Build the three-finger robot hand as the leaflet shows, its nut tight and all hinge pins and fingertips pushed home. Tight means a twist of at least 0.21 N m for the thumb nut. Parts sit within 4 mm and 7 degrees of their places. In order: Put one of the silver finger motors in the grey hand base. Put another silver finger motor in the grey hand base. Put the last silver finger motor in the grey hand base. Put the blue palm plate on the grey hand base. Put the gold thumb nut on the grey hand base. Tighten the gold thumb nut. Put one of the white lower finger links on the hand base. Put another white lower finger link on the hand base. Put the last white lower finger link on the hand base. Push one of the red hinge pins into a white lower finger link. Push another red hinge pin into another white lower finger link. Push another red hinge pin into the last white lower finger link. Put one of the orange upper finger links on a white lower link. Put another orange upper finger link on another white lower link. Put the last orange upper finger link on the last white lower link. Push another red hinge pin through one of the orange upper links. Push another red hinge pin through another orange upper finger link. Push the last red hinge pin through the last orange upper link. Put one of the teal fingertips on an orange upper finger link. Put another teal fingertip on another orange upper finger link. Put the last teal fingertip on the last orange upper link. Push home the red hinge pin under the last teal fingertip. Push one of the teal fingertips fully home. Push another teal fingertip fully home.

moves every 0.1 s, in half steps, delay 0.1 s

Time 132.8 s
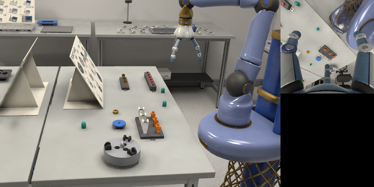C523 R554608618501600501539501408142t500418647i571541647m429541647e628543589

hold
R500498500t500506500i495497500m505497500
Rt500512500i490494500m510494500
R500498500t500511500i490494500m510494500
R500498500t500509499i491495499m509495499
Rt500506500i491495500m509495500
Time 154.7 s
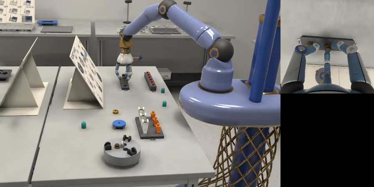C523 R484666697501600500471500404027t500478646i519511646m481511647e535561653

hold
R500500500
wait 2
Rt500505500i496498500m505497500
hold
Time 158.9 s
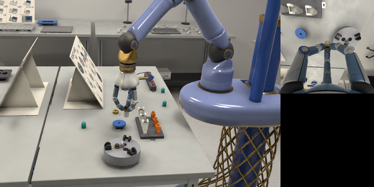C523 R492636526502600501471501404014t500485646i513508646m487507646e544531572

R509524383t500513493i483491490m519490488
R506524408
R502526438
R500528465
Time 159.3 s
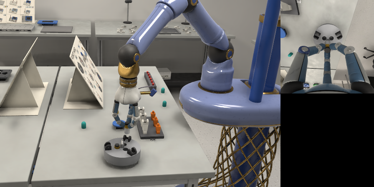C523 R494642506502600501471501404014t500486645i513508646m487507646e541541560

R499524487
R498512497t500508496i489494494m513493493
R498504501
R498500501
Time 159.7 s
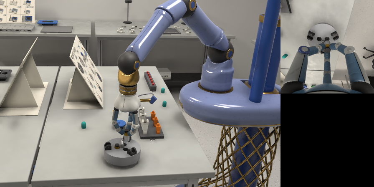C523 R494645504501600500471501404014t500485646i513508646m487507646e540543558

R498500501
hold
hold
R498514501
R496530500
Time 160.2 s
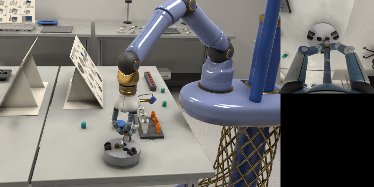C523 R493645504501600500471500404014t500485646i513508646m487507646e539543558

R496538500
R496534500
R500528500
R500522500
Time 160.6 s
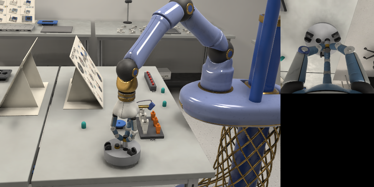C523 R492653504501600500471501404014t500485646i513508646m487507646e537547556

R503512501
R501506502501500502500
Rt500510496i487493493m515492492
Rt500512494i485492491m517491490
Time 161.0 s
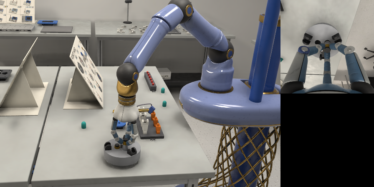C523 R493655504500600501471501404014t500485646i513508646m487507646e537548556

Rt500513493i483491490m518490489
hold
hold
R500498500
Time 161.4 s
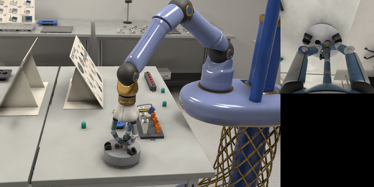C523 R493655504500600501471501404014t500486645i513508645m487507646e537548556

R500492500
R500490500t500511495i486493492m516491491
Rt500508496i489494494m513493493
R500494500
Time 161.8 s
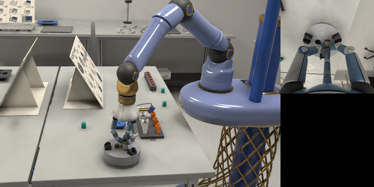C523 R493654504500600501471501404014t500485646i513508645m487507646e537547556

hold
hold
hold
R501506502
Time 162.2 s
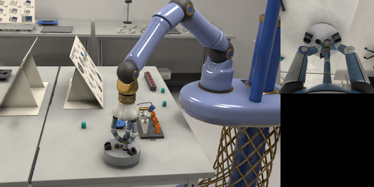C523 R493653504501600501471501404014t500485646i513508645m487507646e537547556

R503512501
R502512499
hold
R500502500
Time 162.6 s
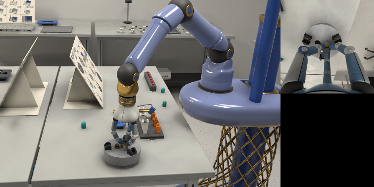C523 R493655504501600501471501404014t500485646i513508645m487507646e537548556

hold
hold
hold
R501510502
R501522502
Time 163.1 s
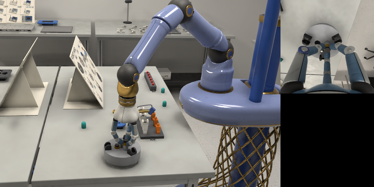C523 R493656504500600501471501404014t500485646i513508645m487507646e537548556

R501524502
R498518501
R498510501
R500506500
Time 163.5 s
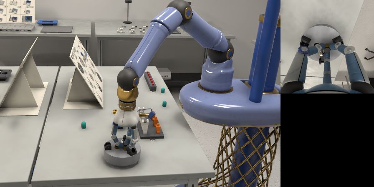C523 R493660504501600501471501404014t500485646i513508645m487507646e536550555

hold
hold
hold
R500500500t500505498i494497498m507496497
R500502500t500501500i499500500m501500500
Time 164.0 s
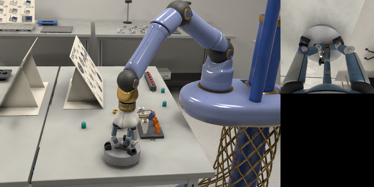C523 R493661504501600501471501404014t500485646i514508646m487507646e536550555

Rt500499500i501500500m499500500
Rt500498500i501501500m499501500
Ri501501499m499501499
hold
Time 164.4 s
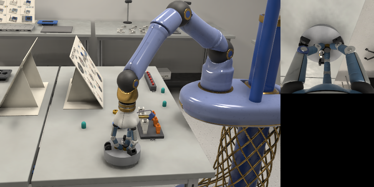C523 R493661504501600501471501404018t500482646i515508646m485508647e536551555

Ri501501500
R500496500t500498500i503502500m498501500
R501480502
R503460501i504502500
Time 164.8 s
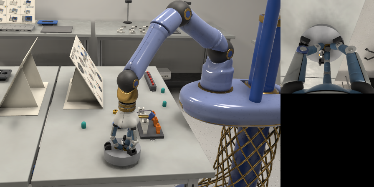C523 R493659504501600501471501404022t500481646i517509645m484509646e536550555

R500442500i502501500m498501500
R498436504t500499500i501501501
R497446523t500498500
R497458546
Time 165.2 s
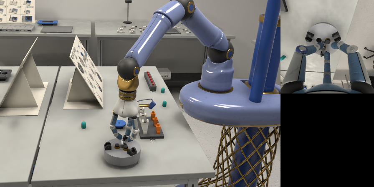C523 R493648506500600501471501404026t500480646i519511646m482510646e539543559

R497466576m499501501
R495470601
R494476618
R493480628
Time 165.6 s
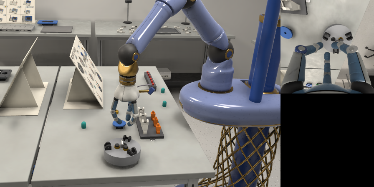C523 R492641525500600500471500404027t500479646i519511646m481511647e542533571

R492486635
R492490635
R496492633
R498494629
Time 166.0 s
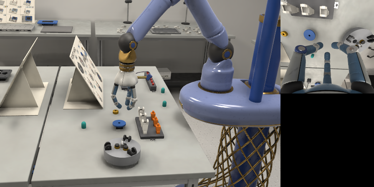C523 R490639553500600500471500404027t500479646i519511646m481511647e546526585

R497496630
R494500630
R493502632
R491502633
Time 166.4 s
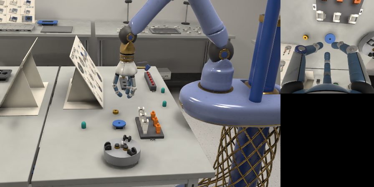C523 R489639580500600500471500404027t500478646i519511646m481511647e548523597

R493500632
R491500633
R491500633
R491502633
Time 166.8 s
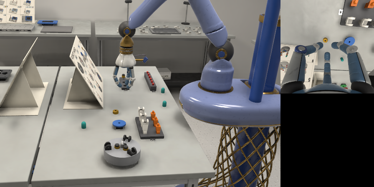C523 R488639608501600500471500404027t500478646i519511646m481511647e548523608

R495504631
R496508629
R494510627
R493512632
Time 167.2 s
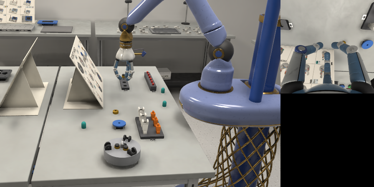C523 R486641635501600500471500404027t500478646i519511646m481511647e546527619

R493512632500500500500
R493512632
R492514635
R491518633e482550560
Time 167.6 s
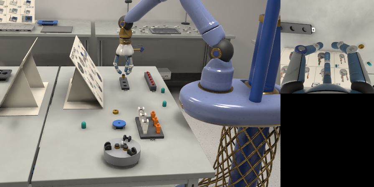C523 R485643663501600499471500404027t500478646i519511646m481511647e543535633

R495522631
R496526626
R496532626
R492538623
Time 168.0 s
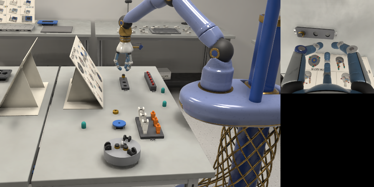C523 R484649690502600499471500404027t500478646i519511646m481511647e539549647

R492544607
R493550590
R496554559
R494554529
